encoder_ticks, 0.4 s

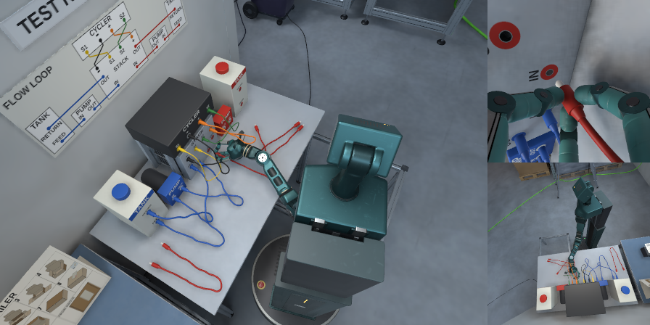R joints -46 13 92 71 -30 138, 362 496 865, -4 84 -54, -46 -49 -74, 12, tips 0 -14 149, 14 8 151, -12 7 151. Torso joints 595. Base. Camera -310 115 2055, 47 18 -86, 25 -97 -6
1524,2193,3096,2854,1704,3616,12,0,-14,149,14,8,151,-12,7,151,595,0,0,2048

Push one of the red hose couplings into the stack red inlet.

1524,2193,3097,2853,1704,3618,0,0,-9,147,-14,-1,132,16,1,134,595,0,0,2048
